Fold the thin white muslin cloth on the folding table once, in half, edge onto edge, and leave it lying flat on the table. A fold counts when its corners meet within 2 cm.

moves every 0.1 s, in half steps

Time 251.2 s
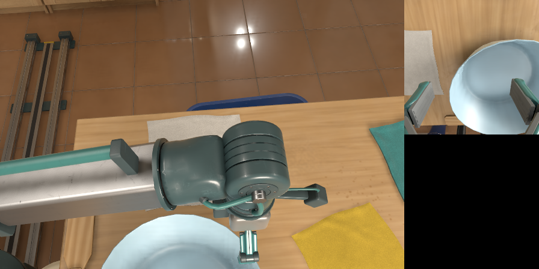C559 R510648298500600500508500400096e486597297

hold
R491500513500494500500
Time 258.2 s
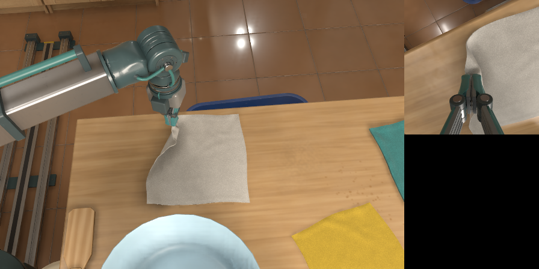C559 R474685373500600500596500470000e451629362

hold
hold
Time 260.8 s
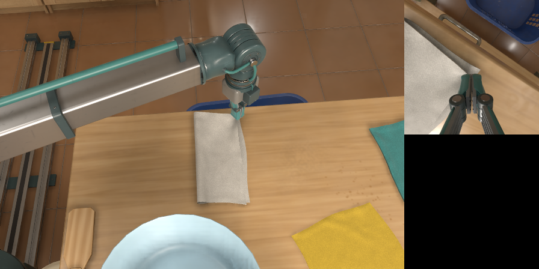C559 R514695385500600500574500567000e491638375

R503520524500470500500
R501510511501482499500
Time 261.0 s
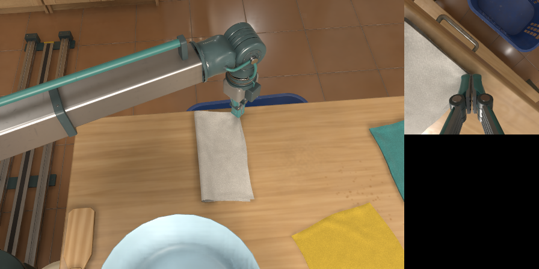C559 R514697388500600500566500575000e491640377

hold
hold
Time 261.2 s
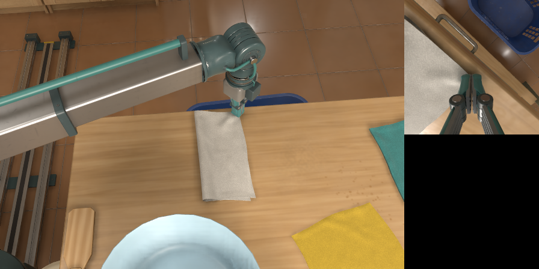C559 R514697388500600500564500577000e491640378

R500500500500500500500
hold
R500500500499500501512
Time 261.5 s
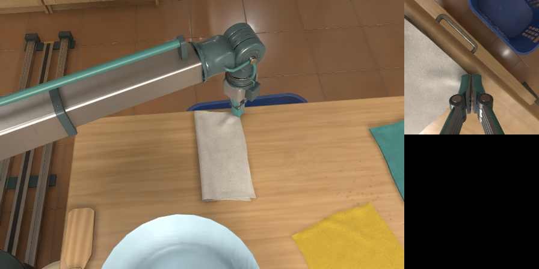C559 R514697388500600500564500577000e491640378

hold
hold
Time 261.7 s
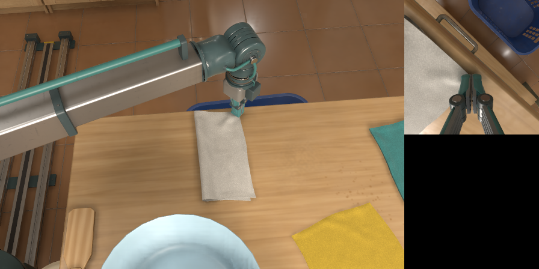C559 R514697388500600500564500577003e491640378

hold
hold
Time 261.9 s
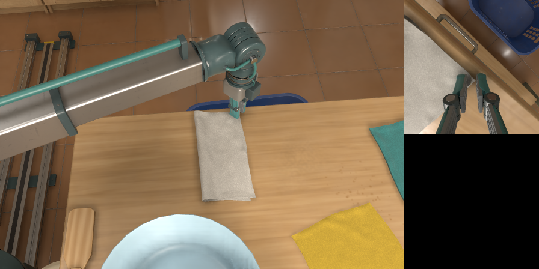C559 R514697388500600500564500577012e491640378

hold
R503500503500500500504
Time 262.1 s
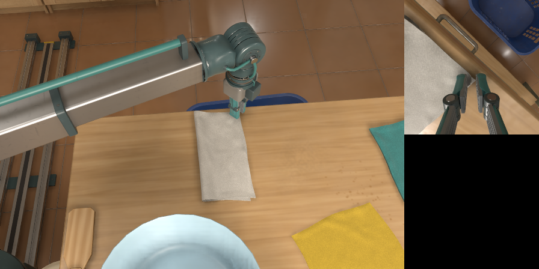C559 R514697388500600500564500577013e491640378

R508500510
R516500518500500500504
